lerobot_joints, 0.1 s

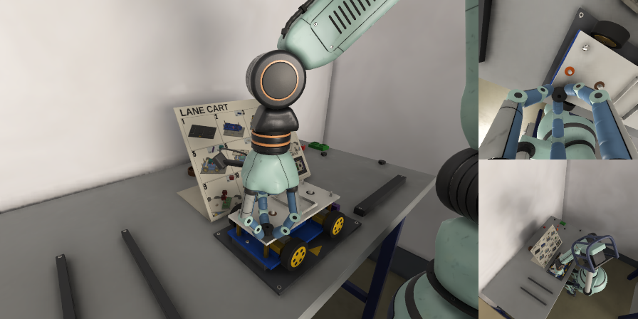R joints -47 -3 130 -12 46 147, 214 228 93, 0 -1 -100, -6 -100 1, 20, tips 0 -17 146, 16 10 147, -16 8 147. Torso joints 165. Base. Camera -20 488 360, 71 -60 -37, -64 -77 0
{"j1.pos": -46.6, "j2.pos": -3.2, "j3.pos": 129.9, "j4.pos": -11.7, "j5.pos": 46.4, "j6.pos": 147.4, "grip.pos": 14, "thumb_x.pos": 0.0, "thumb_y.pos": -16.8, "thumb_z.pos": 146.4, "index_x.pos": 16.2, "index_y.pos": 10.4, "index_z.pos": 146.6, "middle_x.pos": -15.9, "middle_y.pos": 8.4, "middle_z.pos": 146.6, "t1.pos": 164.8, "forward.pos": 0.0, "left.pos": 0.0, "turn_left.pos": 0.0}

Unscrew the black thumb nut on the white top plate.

{"j1.pos": -46.7, "j2.pos": -3.5, "j3.pos": 130.4, "j4.pos": -11.8, "j5.pos": 46.1, "j6.pos": 118.5, "grip.pos": 3, "thumb_x.pos": 0.0, "thumb_y.pos": -4.3, "thumb_z.pos": 139.9, "index_x.pos": 0.4, "index_y.pos": -0.5, "index_z.pos": 136.9, "middle_x.pos": 1.7, "middle_y.pos": -0.5, "middle_z.pos": 137.0, "t1.pos": 164.8, "forward.pos": 0.0, "left.pos": 0.0, "turn_left.pos": 0.0}
